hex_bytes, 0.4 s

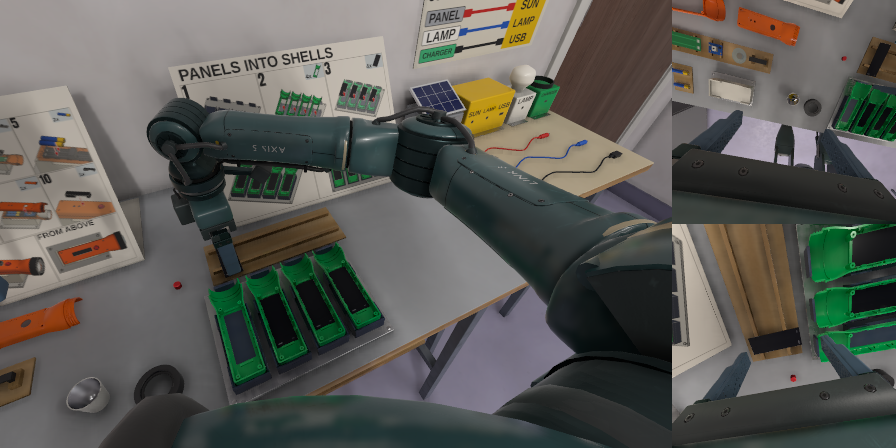R -187 413 356, 0 100 -1, 47 -1 -88, 98. L -344 232 126, 0 100 0, 90 0 44, 110. Base. Head -26 46. Camera 476, 0 72 70, 100 0 0

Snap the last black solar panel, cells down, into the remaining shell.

7EE7748DB7FD8127FF1BB800800800800800800000800800800800800
